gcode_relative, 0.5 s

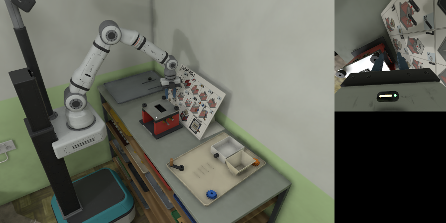R 581 -143 143, 1 0 -100, 94 -35 1, 37. Base. Camera -183 -1237 1018, 45 66 -60, 83 -56 0

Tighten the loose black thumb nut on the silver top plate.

G91 G1 X-28.7 Y-0.8 Z0.0 A0.0 B0.0 C0.0 S38.2
